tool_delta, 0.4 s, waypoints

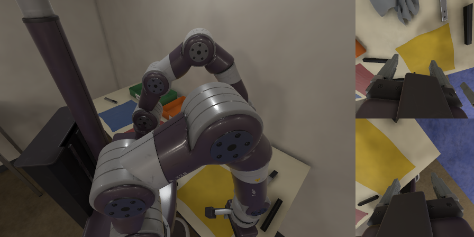R 162 619 195, 0 100 0, 14 0 -99, 84. L 229 577 492, 0 100 0, 13 0 -99, 84. Base. Camera 760, -2 62 78, 100 3 0

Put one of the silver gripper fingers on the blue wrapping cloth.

R548501513500500474491 L569526539500500477491 B500500500
